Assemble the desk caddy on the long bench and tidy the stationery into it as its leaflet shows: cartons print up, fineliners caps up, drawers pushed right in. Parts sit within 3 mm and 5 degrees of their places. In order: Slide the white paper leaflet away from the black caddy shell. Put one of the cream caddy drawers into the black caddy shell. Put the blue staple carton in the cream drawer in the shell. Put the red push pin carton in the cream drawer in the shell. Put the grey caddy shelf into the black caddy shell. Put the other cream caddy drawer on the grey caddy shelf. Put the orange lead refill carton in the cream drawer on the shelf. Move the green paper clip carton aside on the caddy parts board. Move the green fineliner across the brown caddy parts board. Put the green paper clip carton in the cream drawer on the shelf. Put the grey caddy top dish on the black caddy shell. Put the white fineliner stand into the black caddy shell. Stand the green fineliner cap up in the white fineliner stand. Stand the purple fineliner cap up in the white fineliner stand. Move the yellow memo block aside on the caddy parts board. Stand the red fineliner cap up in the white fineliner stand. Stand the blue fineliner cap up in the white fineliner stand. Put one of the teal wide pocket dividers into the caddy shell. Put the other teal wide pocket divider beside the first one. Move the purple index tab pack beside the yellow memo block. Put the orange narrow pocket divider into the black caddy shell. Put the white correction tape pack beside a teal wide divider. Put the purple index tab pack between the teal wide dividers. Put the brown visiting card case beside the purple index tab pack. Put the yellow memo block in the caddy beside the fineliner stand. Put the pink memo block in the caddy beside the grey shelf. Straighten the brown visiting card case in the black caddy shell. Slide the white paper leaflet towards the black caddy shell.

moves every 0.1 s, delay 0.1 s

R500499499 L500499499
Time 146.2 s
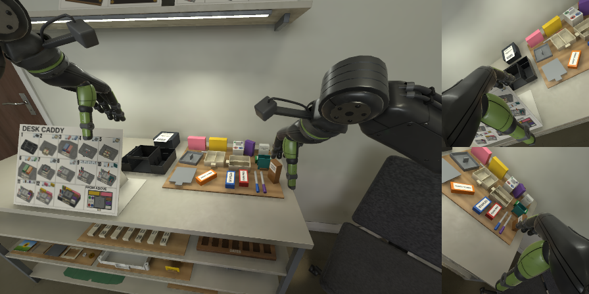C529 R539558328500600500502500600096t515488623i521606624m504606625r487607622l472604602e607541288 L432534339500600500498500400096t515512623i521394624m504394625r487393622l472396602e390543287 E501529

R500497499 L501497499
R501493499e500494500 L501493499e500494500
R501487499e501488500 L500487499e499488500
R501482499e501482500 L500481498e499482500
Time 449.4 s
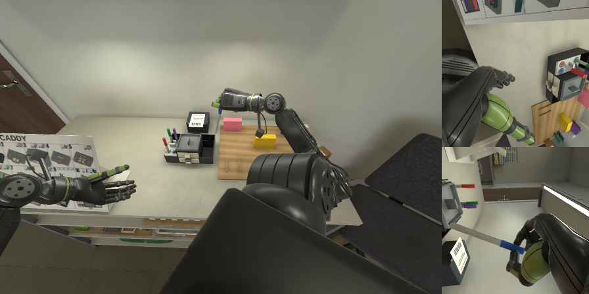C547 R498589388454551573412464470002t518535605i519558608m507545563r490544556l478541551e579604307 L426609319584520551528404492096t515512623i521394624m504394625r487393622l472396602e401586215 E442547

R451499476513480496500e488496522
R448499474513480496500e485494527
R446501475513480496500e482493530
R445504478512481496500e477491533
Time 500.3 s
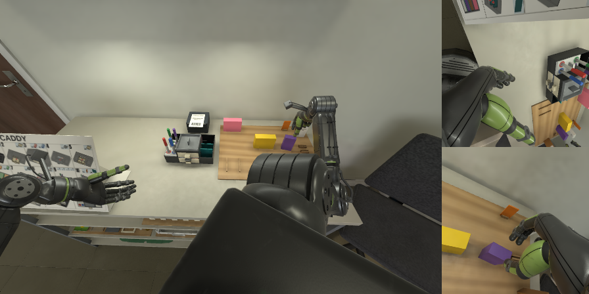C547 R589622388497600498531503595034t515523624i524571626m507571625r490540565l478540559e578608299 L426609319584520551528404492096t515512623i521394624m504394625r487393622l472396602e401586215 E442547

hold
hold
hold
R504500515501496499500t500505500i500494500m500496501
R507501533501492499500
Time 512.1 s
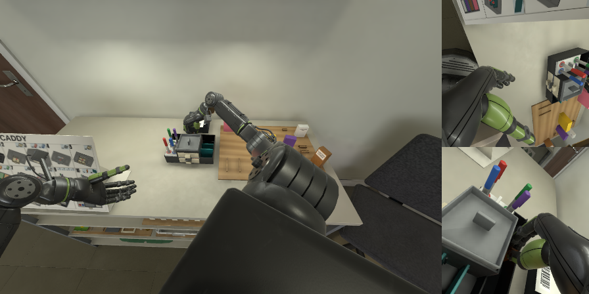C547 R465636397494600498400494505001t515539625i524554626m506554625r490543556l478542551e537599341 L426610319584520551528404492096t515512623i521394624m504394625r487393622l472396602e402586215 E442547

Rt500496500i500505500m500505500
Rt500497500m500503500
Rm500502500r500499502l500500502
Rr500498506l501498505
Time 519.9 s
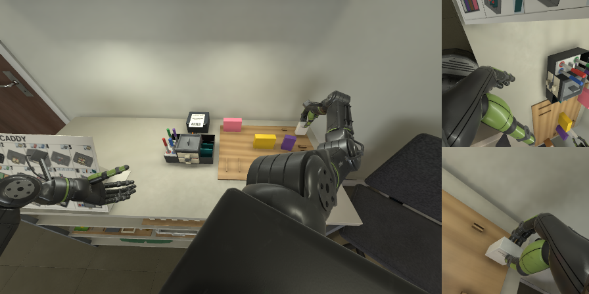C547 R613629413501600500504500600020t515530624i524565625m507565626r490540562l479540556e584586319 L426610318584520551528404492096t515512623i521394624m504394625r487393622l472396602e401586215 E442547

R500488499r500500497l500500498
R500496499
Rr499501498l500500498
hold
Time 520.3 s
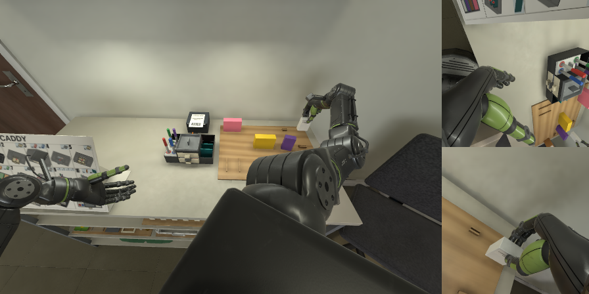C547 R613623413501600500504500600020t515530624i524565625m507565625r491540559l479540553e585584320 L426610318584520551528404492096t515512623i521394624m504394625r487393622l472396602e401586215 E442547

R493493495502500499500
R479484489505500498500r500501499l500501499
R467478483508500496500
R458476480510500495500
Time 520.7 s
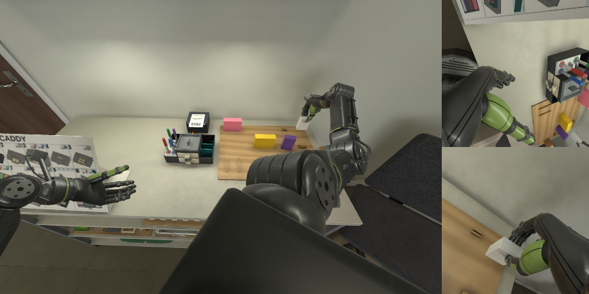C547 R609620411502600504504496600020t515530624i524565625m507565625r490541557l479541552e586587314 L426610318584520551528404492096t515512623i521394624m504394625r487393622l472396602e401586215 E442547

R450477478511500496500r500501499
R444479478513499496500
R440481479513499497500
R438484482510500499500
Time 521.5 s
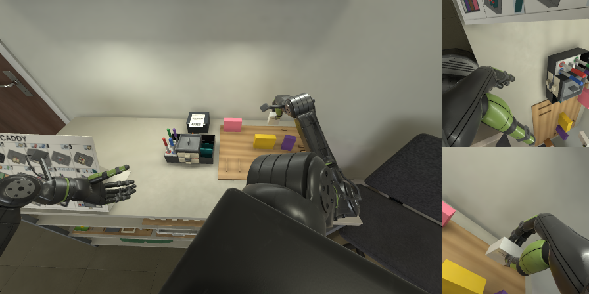C547 R561605397510594534503466594020t515530624i524565625m507565625r490542556l478541551e581606297 L426609319584520551528404492096t515512623i521394624m504394625r487393622l472396602e401586215 E442547

R438499500500499505500
R435498500499498505500
R434498495497499505500
R438498486494499504500e479495535
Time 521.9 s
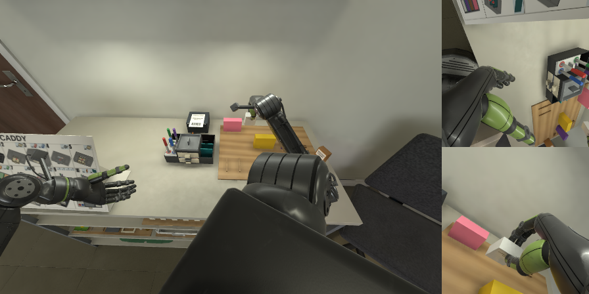C547 R529605397502594534504466594020t515530624i524565625m507565625r490542556l478542551e570609311 L426609319584520551528404492096t515512623i521394624m504394625r487393622l472396602e401586215 E442547

R442498478491499503500e479491535
R446500471489499502500
R451500467488499501500
R457497464488500500500
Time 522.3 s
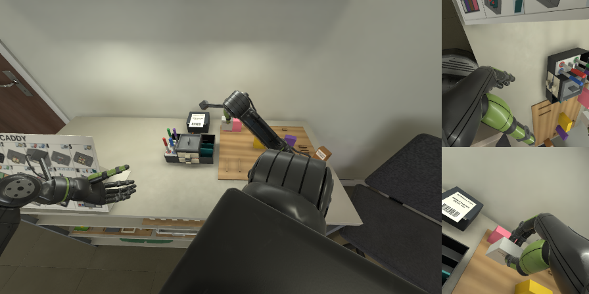C547 R506606388498597522504478597020t515530624i524565625m507565625r490542556l478542551e562607322 L426609319584520551528404492096t515512623i521394624m504394625r487393622l472396602e401586215 E442547

R462495463489500499500e476484530
R469505465490499498500e491475527
R476519470492499498500e500478519
R485526481495500499500e507484510
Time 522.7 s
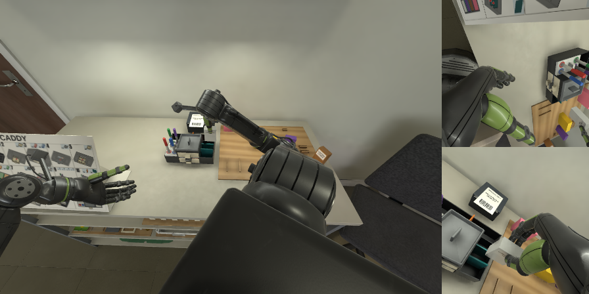C547 R488608371501600506504494600020t515530624i524565625m507565625r490542556l478542551e554598337 L426610319584520551528404492096t515512623i521394624m504394625r487393622l472396602e402586215 E442547

R494527492497500500500e513486505
R499519498e511491501
Re505497500
hold
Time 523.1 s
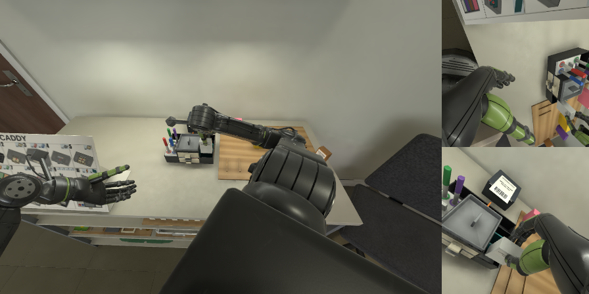C547 R485617368502600502504498600020t515530624i524565625m507565625r490542556l478542551e557594338 L426609319584520551528404492096t515512623i521394624m504394625r487393622l472396602e402586215 E442547

hold
hold
R500499500500499501500
R500500502t502513496i499494498m499492497r500501499
R501500502501500501500t501511497i499495498m499493498
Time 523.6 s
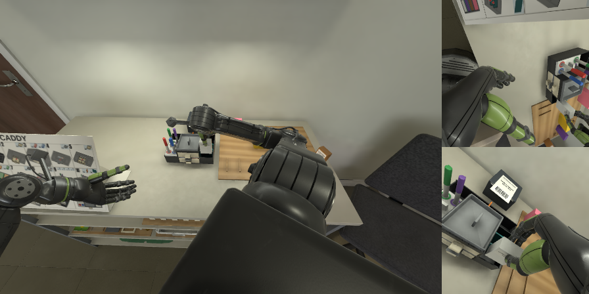C547 R485618368501600502503498600020t515530624i524565625m507565625r490542556l478542551e557594338 L426609319584520551528404492096t515512623i521394624m504394625r487393622l472396602e402586215 E442547

Rt501509498i499496499m499494498
R501501499t500508498i500496499m500495498
R501503499t500507498
R500505498i500497499r499500501
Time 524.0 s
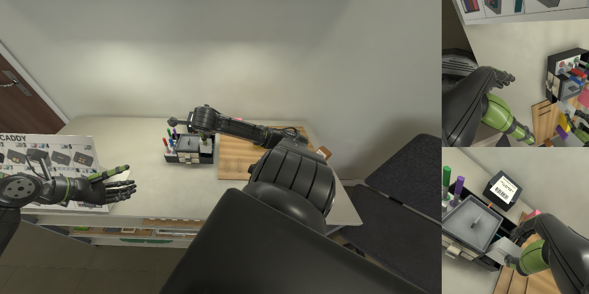C547 R485618369500600503503497600021t516530625i524566625m506565625r490543556l478542551e558594337 L426609319584520551528404492096t515512623i521394624m504394625r487393622l472396602e402586215 E442547

R500505497t500507498m500496498
R500504498m499496499l500500501
R501504498r500500501
Rt500507499
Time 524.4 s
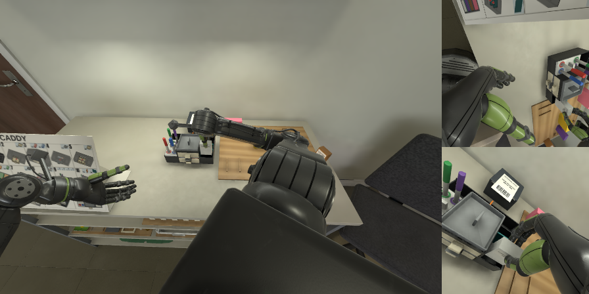C547 R485621369500600503503497600021t516529624i524565625m506565625r489543557l478542552e559595336 L426609319584520551528404492096t515512623i521394624m504394625r487393622l472396602e402586215 E442547

Rt500506499m500496499r500499501
Ri500498500l501499501
Rm500497499
Rr500500501
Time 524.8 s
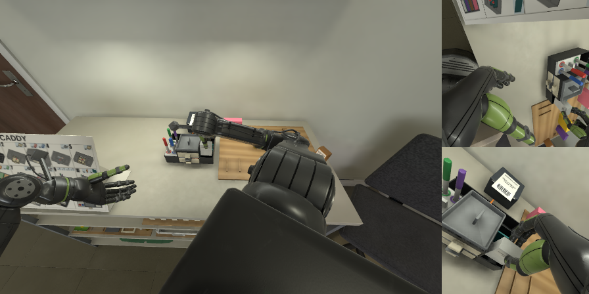C547 R486622369500600503503497600022t516529625i524565625m506564626r490542558l478541552e559595336 L426609319584520551528404492096t515512623i521394624m504394625r487393622l472396602e402586215 E442547

R500499499
R499499499499499500500
R499499500499498499500
R499500500499498499500
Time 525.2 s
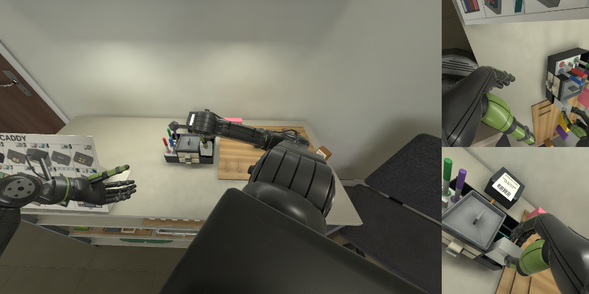C547 R485622369500600502502498600022t516529625i524566625m506565626r490542559l478541553e559595336 L426609319584520551528404492096t515512623i521394624m504394625r487393622l472396602e402586215 E442547

R499502499
R500504498
R501505498
R501504498
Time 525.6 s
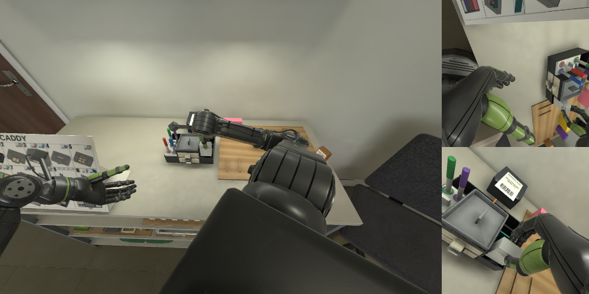C547 R485623369501600501501499600022t516529625i524566625m506565626r490542559l478541553e559595336 L426609319584520551528404492096t515512623i521394624m504394625r487393622l472396602e402586215 E442547

hold
hold
R500499499
hold
R501503499501500500500
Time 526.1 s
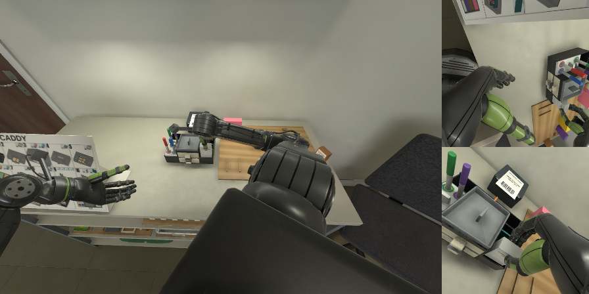C547 R485625369501600501501499600022t516529625i524566625m506565626r490542559l478541553e559596335 L426609319584520551528404492096t515512623i521394624m504394625r487393622l472396602e402586215 E442547

R501510498503500500500
R501516498503500499500
R501517499502500499500
R500513500
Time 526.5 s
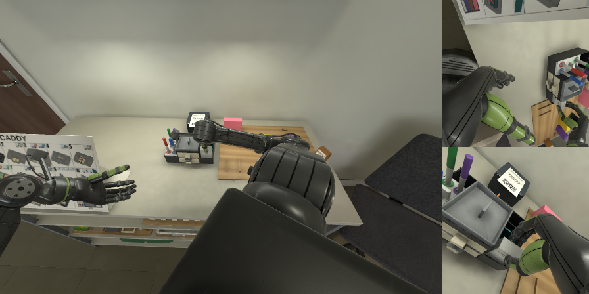C547 R485632369502600504501496600022t516529625i524566625m506565626r490542559l478541553e560598333 L426609319584520551528404492096t515512623i521394624m504394625r487393622l472396602e402586215 E442547

R500505499501500500500
hold
hold
hold
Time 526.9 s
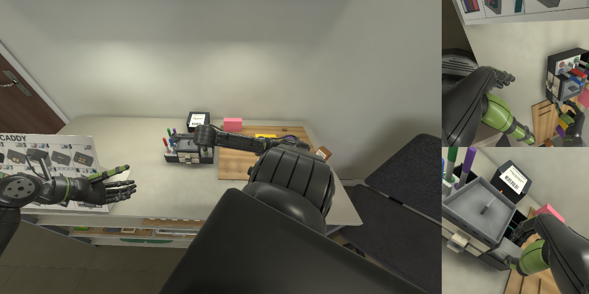C547 R485633369502600505501495600022t516529625i524566625m506565626r490542559l478541553e560598333 L426609319584520551528404492096t515512623i521394624m504394625r487393622l472396602e402586215 E442547

hold
hold
R501498499
hold
hold
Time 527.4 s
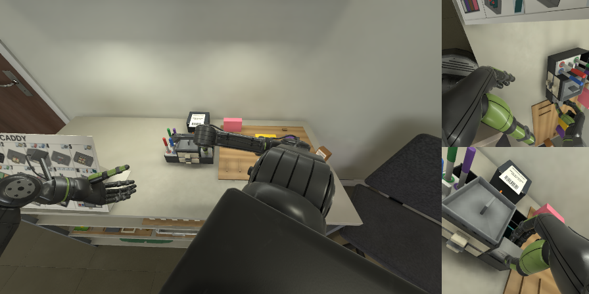C547 R485633369502600505501495600022t516529625i524566625m506565626r490542559l478541553e560598333 L426609319584520551528404492096t515512623i521394624m504394625r487393622l472396602e402586215 E442547

Rt499505499m500498499
Rt500502500i500499500m500499500
Rt500499500i500501500m500501500
Rt500497500i500504500m500503500
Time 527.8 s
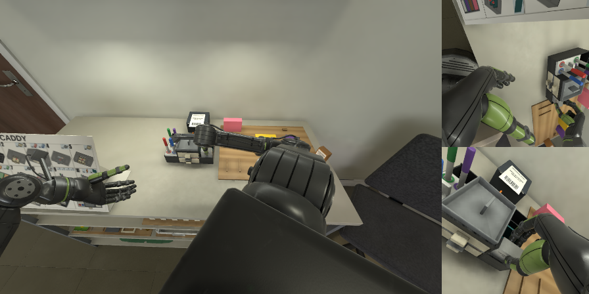C547 R485633369502600505501495600023t515528625i524566625m506565626r490542559l478541553e560598333 L426609319584520551528404492096t515512623i521394624m504394625r487393622l472396602e402586215 E442547

Rt500495500i500506500m500505500
Rt500495500m500505500r500500502l500499502
Ri500502500r500500503l501498503
Rm500501499r500500504l501498503
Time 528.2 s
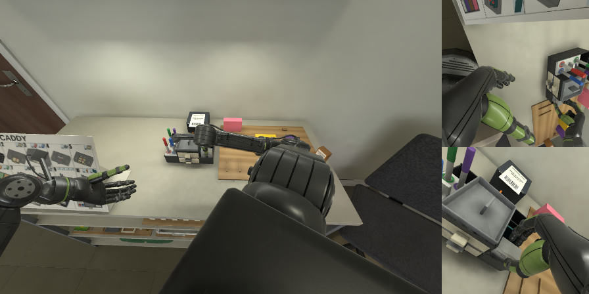C547 R485633369502600505501495600033t515523625i524571625m506570626r490542560l478540554e560598333 L426609319584520551528404492096t515512623i521394624m504394625r487393622l472396602e402586215 E442547

Rt500500499l501499503
Rr500500502
R500497499r500500502
R500489499l500500501
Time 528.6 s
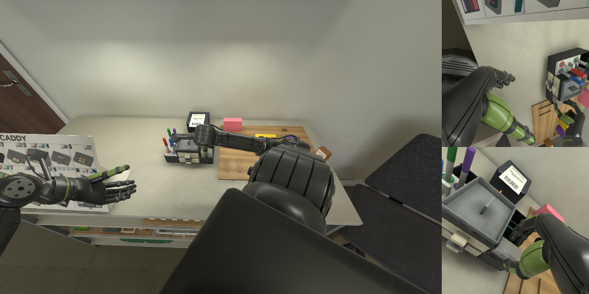C547 R485633369502600505501495600033t515523624i524571625m506571625r490542563l479538558e560598333 L426609319584520551528404492096t515512623i521394624m504394625r487393622l472396602e402586215 E442547

R500481498l500500501
R500477498r500499501e498491508
R500477499l500501501
R500484499r500499501
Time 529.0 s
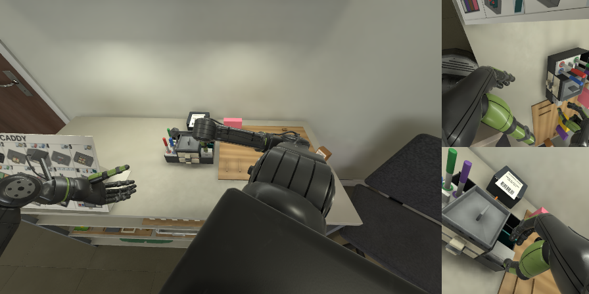C547 R485625369502600505501495600033t515523624i524571625m506571625r490541565l479538559e559596335 L426609319584520551528404492096t515512623i521394624m504394625r487393622l472396602e402586215 E442547

Rr500499501
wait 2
Rt500504500i499495500m500496500
hold
Ri500495500m501496500
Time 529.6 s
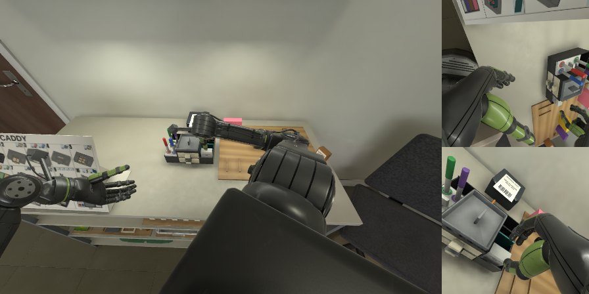C547 R485623369502600505501495600029t515525624i524569625m506569625r490540566l479539560e559595336 L426610319584520551528404492096t515512623i521394624m504394625r487393622l472396602e402586215 E442547

Rt500503500i500495500m501496500
Rt500503500i500495500m500496500
Ri500495500m500495500
Rt499503500i500495500m500495500
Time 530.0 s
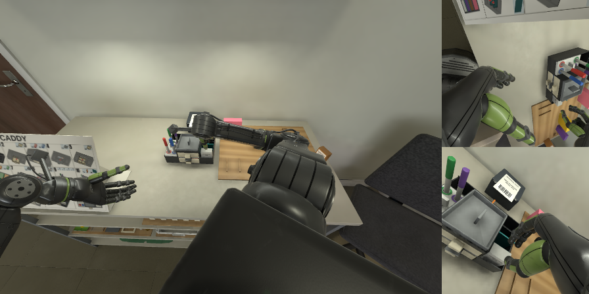C547 R485623369502600505501495600020t516528624i524563626m506564625r490540566l479539560e559595336 L426610319584520551528404492096t515512623i521394624m504394625r487393622l472396602e402586215 E442547

Rt499503500i500495500m500495500
Rt500503500i500494500m500495500
Rt500504500i500494500m500495500
Rt500504500i500494500m500495500
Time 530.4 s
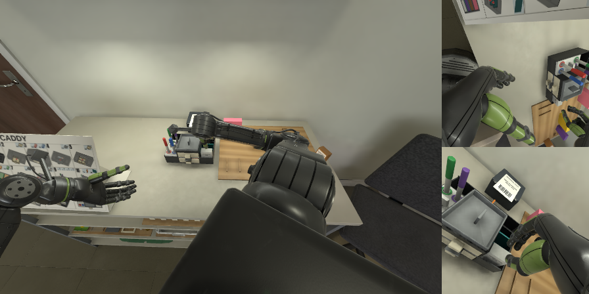C547 R485623369502600505501495600012t515531624i524557626m506558625r490540566l479539560e559595336 L426610319584520551528404492096t515512623i521394624m504394625r487393622l472396602e402586215 E442547

Rt500504500i500495499m500495500
Rt500504500m500495500
Rt500504500i500498500
Rt500504500
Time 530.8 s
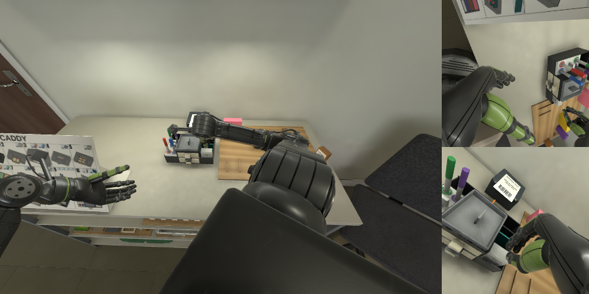C547 R485623369502600505501495600000t515536624i524551625m506552625r490540566l479539560e559595336 L426610319584520551528404492096t515512623i521394624m504394625r487393622l472396602e402586215 E442547

Rt500504500
Rt500504500
Rt500502500
R502499502500502502500t500505499i499497499m500497499r500500499
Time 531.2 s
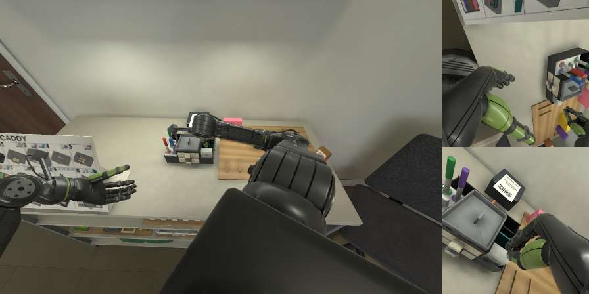C547 R485623369502600505501495600000t515540624i524551626m507551625r490540566l479539560e559595336 L426610319584520551528404492096t515512623i521394624m504394625r487393622l472396602e402586215 E442547

R504500507500507506500t501510496i498495497m499495497r500500497l500500497
R508501508501513510500t501514494i498493497m499493496l501500497
R514501505502518513500t502515494i498493497m499493496r500500497
R519501501502521515500t502515494r500500497l501501498
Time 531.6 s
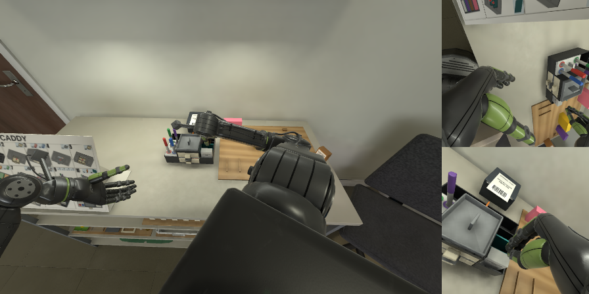C547 R487624372494600505512495599000t515542624i523550625m506549625r490540563l479539557e561597333 L426610319584520551528404492096t515512623i521394624m504394625r487393622l472396602e402586215 E442547

R521502500503522515500l501501498
R520504496503519513500r500500497l500500498
R519507490503516511500r500500497l500500498
R515511486502512508500l500500498e512512474
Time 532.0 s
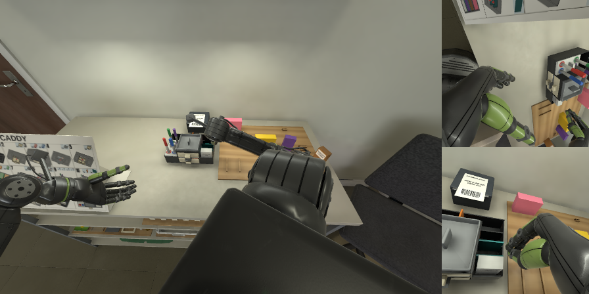C547 R495626372473595515545499589000t515543623i524550625m506549625r490540560l479540555e567607319 L426610319584520551528404492096t515512623i521394624m504394625r487393622l472396602e401586215 E442547

R509516485502508505500r500501498l500501498e509509479
R502520489501504502500r500501498l500501498e504507484
R496522494e499506490
R495517498r500501499l500501499e498504496
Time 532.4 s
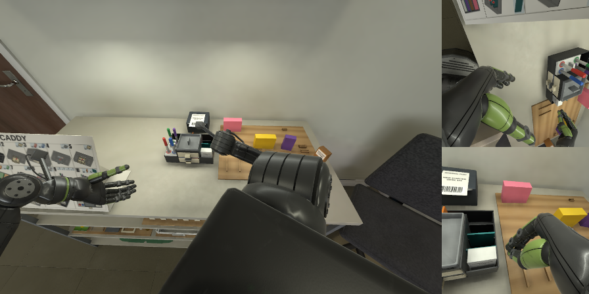C547 R498633367469593520554500584000t515543623i524550625m506549625r490541557l478541552e569610311 L426609319584520551528404492096t515512623i521394624m504394625r487393622l472396602e401586216 E442547

Rl500501499
R500500499r500502499
hold
hold
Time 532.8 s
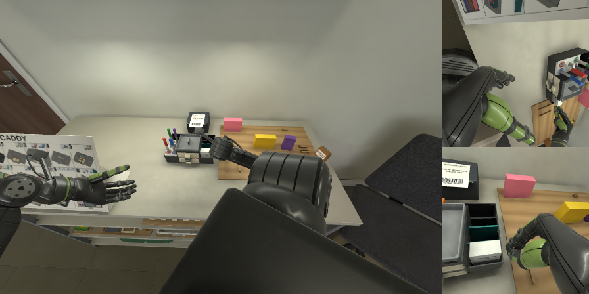C547 R497637367469593520554500584000t515543623i524550625m506549625r490542556l478542551e569610311 L426609319584520551528404492096t515512623i521394624m504394625r487393622l472396602e402586215 E442547

R497499498r499501500
R494500498501500501500
R494500499
R496499499500500500500
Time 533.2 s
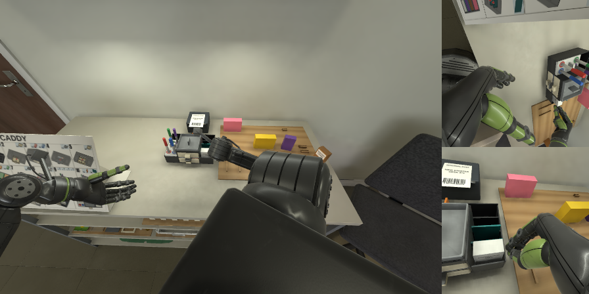C547 R495637367468592521554500584000t515543623i524550625m506549625r490543556l478542551e567611311 L426610319584520551528404492096t515512623i521394624m504394625r487393622l472396602e402586215 E442547

R497498498
R498498498
hold
hold
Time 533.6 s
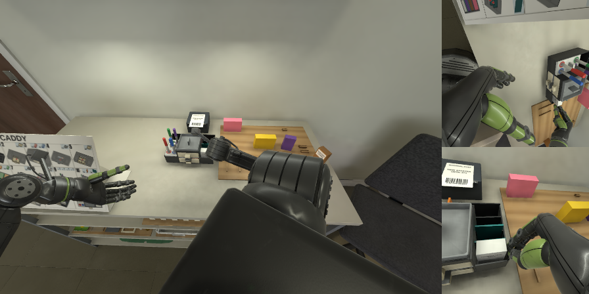C547 R494637367468593520554500584000t515543623i524550625m506549625r490543556l478542551e566612312 L426609319584520551528404492096t515512623i521394624m504394625r487393622l472396602e402586215 E442547

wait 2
R504497499
R507494498
R506483498
R504474498
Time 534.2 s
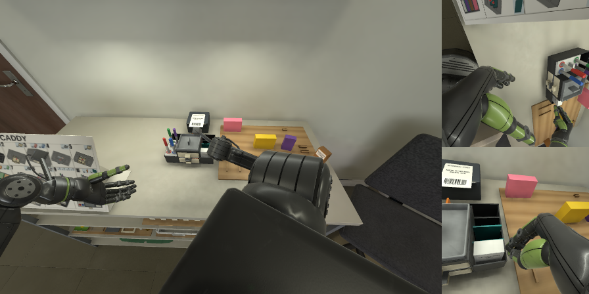C547 R496636367468593520554500584000t515543623i524550625m506549625r490543556l478542551e568611311 L426610319584520551528404492096t515512623i521394624m504394625r487393622l472396602e402586215 E442547

R504473498e499494511
R504477499e500494510
R503486500
hold
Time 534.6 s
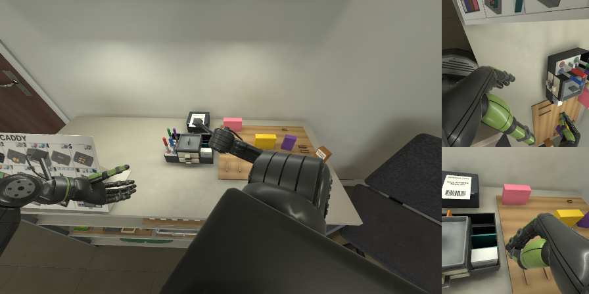C547 R497625367468593520554500584000t515543623i524550625m506549625r490543556l478542551e568609315 L426609319584520551528404492096t515512623i521394624m504394625r487393622l472396602e402586215 E442547

hold
hold
R491498509499496496500t501511495i498495497m499496497l500500501
R482497517498490492500t500498499i500507500m500507500r500500503
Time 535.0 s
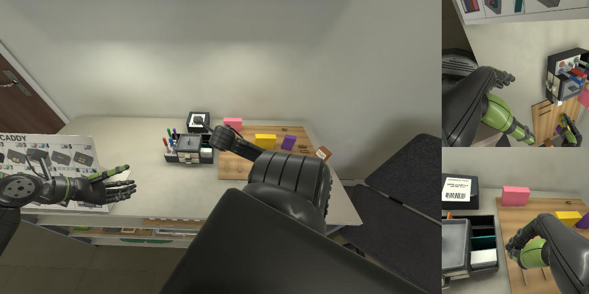C547 R497625367469593520553500585000t515543623i524550625m506549625r490543556l478542551e567609315 L426609319584520551528404492096t515512623i521394624m504394625r487393622l472396602e401586215 E442547

R479496514498485488500t500482501i501517501m500516501r501496506l501499504
R480496506499481485500t500477502i501521501m501519502r500497508l501498505
R482496500499480485500i500516500m500518501e489480527
R484497497499482486500i499509499m500510500r500500504
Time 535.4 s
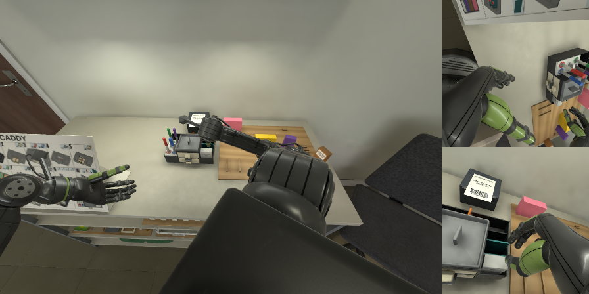C547 R489624372484598511531494595026t515526624i524568626m506566626r490540563l479540555e561603328 L426609319584520551528404492096t515512623i521394624m504394625r487393622l472396602e402586215 E442547

R488497494500485488500l500500502
R493500492500488490500
R496509493500492494500l500500502
R498516495500496498500
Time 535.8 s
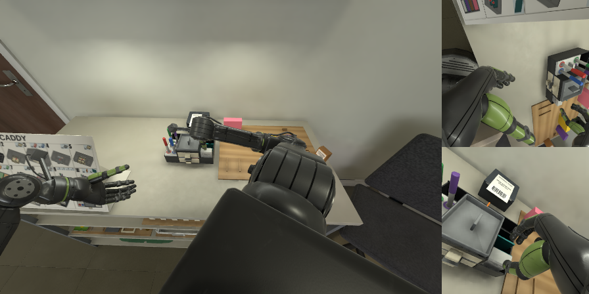C547 R484625370500600509508491599038t515520625i523573625m506573625r490540566l478540558e557597335 L426609319584520551528404492096t515512623i521394624m504394625r487393622l472396602e402586215 E442547

R499512496
hold
Rl501499501
hold
R500499499
R501503500
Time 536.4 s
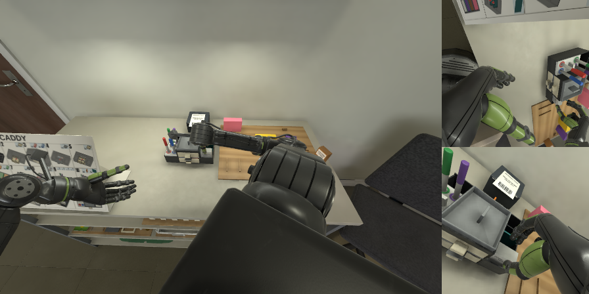C547 R484629369500600509507491599038t515520625i523573625m506573625r490540566l479539559e558599334 L426609319584520551528404492096t515512623i521394624m504394625r487393622l472396602e402586215 E442547

R502508501
R501509501
R501508500
R501504499
